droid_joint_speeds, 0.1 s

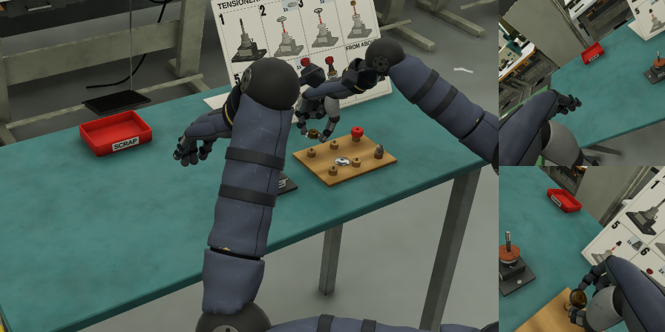R joints 69 18 -35 66 47 -80 15, 721 -137 65, -2 17 -98, 97 24 3, 17, tips 15 25 124, 15 69 125, 6 45 64, -10 43 57, -22 42 52. L joints 81 37 -34 100 55 -115 37, 562 241 228, 0 0 -100, -100 0 0, 96, tips 15 12 123, 21 -106 124, 4 -106 125, -13 -107 122, -28 -104 102. Torso joints 549. Base. Camera -95 804 852, 60 -56 -58, -67 -74 3

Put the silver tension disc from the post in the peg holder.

[-0.08, 0.00, -0.01, -0.01, -0.02, 0.09, -0.02, 0.99, 0.000, 0.000, 0.000, 0.000, 0.000, 0.000, 0.000, 0.000, 0.000, 0.000, 0.000, 0.000, 0.000, 0.000, 0.000, 0.00, 0.00, 0.00, 0.00, 0.00, 0.00, 0.00, 0.00, 0.000, 0.000, 0.000, 0.000, 0.000, 0.000, 0.000, 0.000, 0.000, 0.000, 0.000, 0.000, 0.000, 0.000, 0.000, 0.000, 0.000, 0.000, 0.00]
